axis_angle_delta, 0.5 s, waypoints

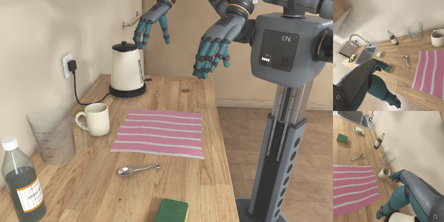R 392 -321 290, 0 0 -100, 100 0 0, 96, tips 15 -12 123, 21 106 124, 4 106 125, -13 107 122, -28 104 102. L 450 -2 295, 0 0 -100, -100 0 0, 96, tips 15 12 123, 21 -106 124, 4 -106 125, -13 -107 122, -28 -104 102. Camera 982 429 519, -58 -67 -47, -76 65 1

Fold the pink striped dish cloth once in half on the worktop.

right position: -0.9 -1.1 -1.4; rotation: 0.32 0.41 -0.85 4.2
